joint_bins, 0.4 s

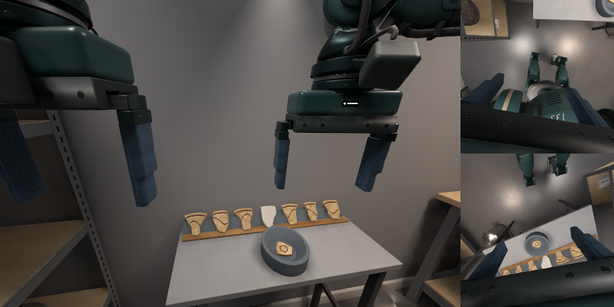R joints 152 31 -109 99 -37 99 -117, 331 -118 468, 0 0 -100, 0 100 0, 110. L joints -18 140 75 108 -29 105 -111, 244 153 496, 0 0 -100, 0 -100 0, 110. Torso joints 450. Base. Head 3 18. Camera 121 6 573, 95 5 -30, 5 -100 0

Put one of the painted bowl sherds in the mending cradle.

128 128 128 128 128 128 128 255 128 128 128 128 128 128 128 255 128 171 80 157 128 128
